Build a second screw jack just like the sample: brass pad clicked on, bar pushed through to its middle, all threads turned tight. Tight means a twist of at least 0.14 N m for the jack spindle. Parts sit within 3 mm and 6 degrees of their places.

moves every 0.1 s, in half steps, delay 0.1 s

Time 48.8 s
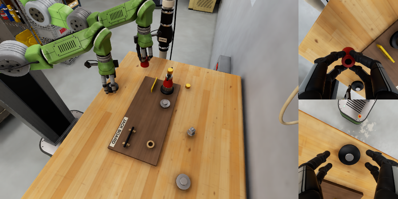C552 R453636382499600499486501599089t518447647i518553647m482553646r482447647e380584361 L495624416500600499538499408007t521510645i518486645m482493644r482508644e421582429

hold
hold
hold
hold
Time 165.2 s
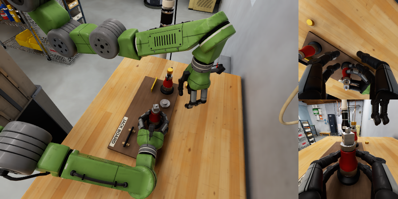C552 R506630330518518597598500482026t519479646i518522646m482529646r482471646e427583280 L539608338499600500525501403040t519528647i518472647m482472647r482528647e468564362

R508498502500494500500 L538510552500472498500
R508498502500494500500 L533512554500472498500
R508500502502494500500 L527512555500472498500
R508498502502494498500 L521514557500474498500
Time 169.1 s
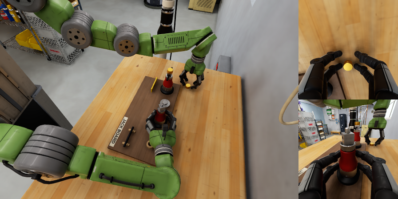C552 R512630331500518598600499500026t519479646i518521646m482528646r482471646e443584279 L555642389500600500585500447029t519522646i518477646m482477647r482523647e478579386

Ri501485495m501484496r501520494 Lt500495500i500504500m500505500r500495500
Ri501485495m501484496r501520494 Lt500495500i500505500m500500499r500500499
Ri501485495m501483496r501520494 Lt500495500i500505500m500499499r500500499
Ri501485495m501483496r501520494 Lt500496500i500505500
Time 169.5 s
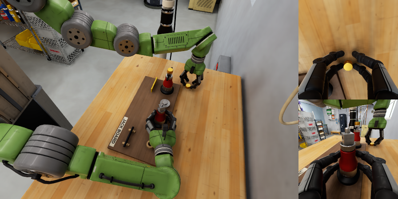C552 R512630331500518598600499500026t518479646i518521646m482529646r482471646e443584279 L555642389500600500585500447016t519515646i518483646m482480647r482520647e478579386

Ri501485495m501484496r501520494 Lt500495500i500505500
Ri501485495m501484496r501520494 Lt500495500i500505500r500501500
Ri501485495m501484496r501520494 Lt500495500i500505500m500499500
Ri501485495m501484496r501520494 Lt500495500i500505500
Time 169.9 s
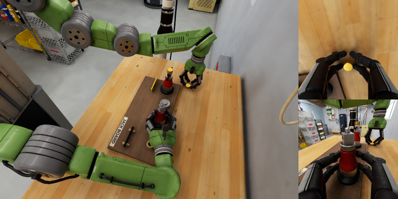C552 R512630331500518598600499500026t518479646i518521646m482529646r482471646e443584279 L555642389500600500585500447004t519509646i518489647m482479646r482521646e478579386

Ri501485495m501484496r501520494 Li500505500
Ri501485495m501484496r501520494 L498498500t500499500i500503499m500503500r500497500
Ri501485495m501484496r501520494 L498494500t500495497i500508496m500509498r500491498
Ri501485495m501484496r501520494 L498490500t500498499i500504499m500502500r500498500
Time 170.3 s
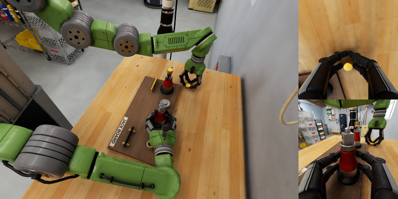C552 R512630331500518598600499500026t518479646i518521646m482529646r482471646e443584279 L555642389500600500585500447000t519506647i518492647m482479646r482521646e478579386

Ri501485495m501484496r501520494 L498486498i500503499m500501500r500499500
L498486498t500496499i500506498m500504499r500496499
L498486500
L498488500
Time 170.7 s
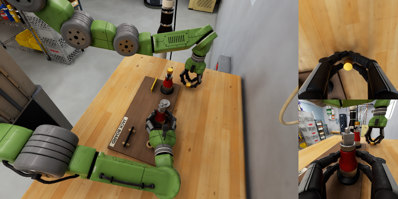C552 R512630331500518598600499500026t518479646i518521646m482529646r482471646e443584279 L555640389500600500585500447000t519506647i518493647m482480647r482520647e478579386

hold
hold
L500484496500498500500
L502470490500496500500t500497498i500505497
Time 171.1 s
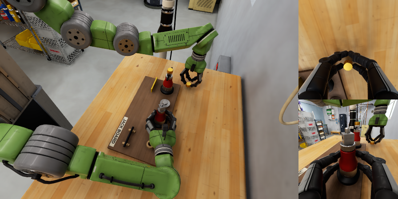C552 R512630331500518598600499500026t518479646i518521646m482529646r482471646e443584279 L555639389500600500585500447000t519505647i518493647m482480647r482519647e478578386

L505458484500494500500
L503454480500494500500
L501452476500494500500i500505498
L497454472500494500500
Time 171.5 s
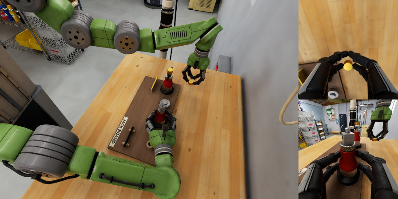C552 R512630331500518598600499500026t518479646i518521646m482529646r482471646e443584279 L556632387500600500586500449000t519506646i518493646m482480647r482519647e479575384

L496456468500490500500
L492462462500486502500
L488464453500482502500i500505498
L485464443500482500500
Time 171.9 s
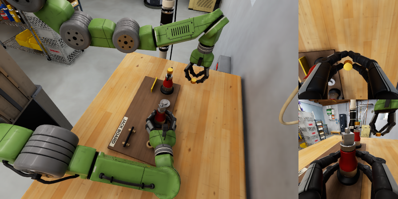C552 R512630331500518598600499500026t518479646i518521646m482529646r482471646e443584279 L556622379500600500590500456000t519506646i518493646m482480647r482519647e479572381

L479464435500482500500t500498498i500504498
L475466431500480502500
L473468429500480502500t500498499
L471472429498480500500
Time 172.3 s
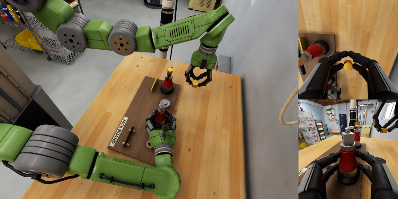C552 R512630331500518598600499500026t518479646i518521646m482529646r482471646e444584279 L552615366500600500595500469000t519506646i518493646m482480647r482519647e477570375

L471476433498480500500
L471478439500480502500
L459480444500480502500
L446480449500480500500
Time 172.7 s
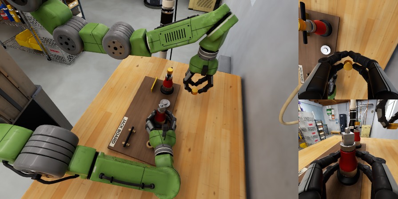C552 R512630331500518598600499500026t518479646i518521646m482529646r482471645e444584279 L546610352500600500599500484000t519506646i518493646m482480647r482519647e474570368

L438482457500482500500
L436486463500482502500
L435490469500482502500
L437494475500484502500
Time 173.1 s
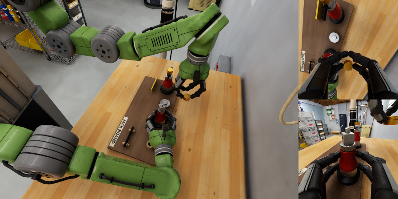C552 R512630331500518598600499500026t518479646i518521646m482529646r482471645e444584279 L534606342501600500600499498000t519506646i518493646m482480647r482519647e465571364

L441498481500488502500
L445500487500490502500
L448500494500490502500
L450500498500492502500
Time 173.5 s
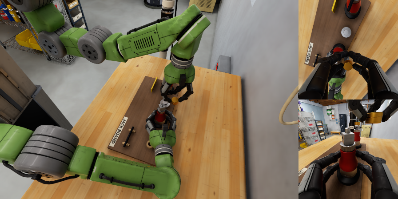C552 R512630331500518598600499500026t518479646i518521646m482529646r482471645e444584279 L523605337501600500600499507000t519506646i518493646m482480647r482519647e455571364

Re504502498 L454502502500494502500e461488512
L460504504500496502500
L476502503
hold
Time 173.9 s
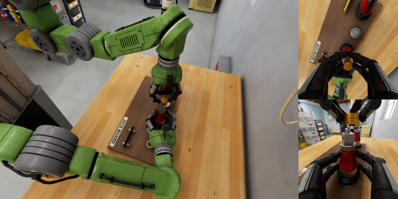C552 R512630331500518598600499500026t518479646i518521646m482529646r482471645e444584279 L512605337501600500599499513000t519506646i518493646m482480647r482519647e446570367

L500500502500500502500
hold
hold
hold
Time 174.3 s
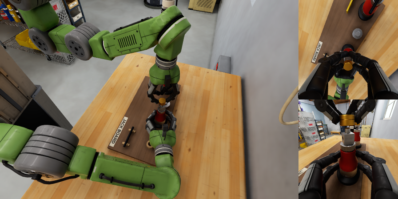C552 R512630331500518598600499500026t518479646i518521646m482529646r482471645e444584279 L512606337500600500599500514000t519506646i518493646m482480647r482519647e446570367

hold
hold
hold
hold
hold
hold
Lt500498499i500503499
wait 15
Ri500484495r500519495
L498498500
L500500496
hold
L500502496
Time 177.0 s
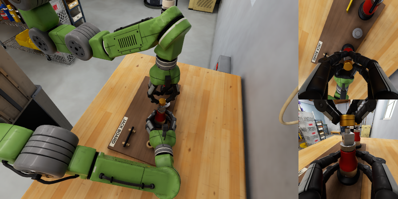C552 R512630331500518598600499500026t518479646i518522646m482529646r482471645e444584279 L512606336500600500599500514000t519506646i518493646m482480647r482519647e446570366

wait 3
Lt500497499i500504499
hold
hold
Li500504498
hold
L498502500
L498504500
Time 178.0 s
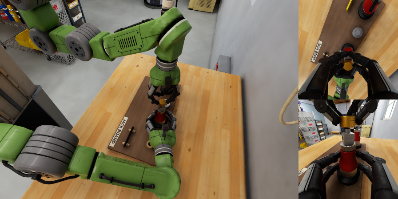C552 R512630331500518598600499500026t518479646i518522646m482529646r482471645e444584279 L512606336500600500599500514000t519506646i518493646m482480647r482519647e446570366

L500506500t500498499
L500506502
L498506502
L498506502
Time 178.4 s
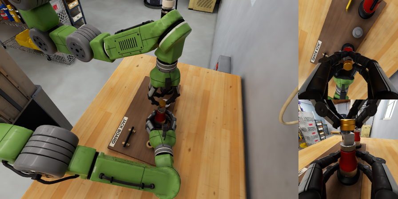C552 R512630331500518598600499500026t518479646i518522646m482529646r482471645e444584279 L512607336500600500599500513000t519506646i518493646m482480646r482519647e446571366

L500504500
L500504502
Rt500513495i500483494
hold
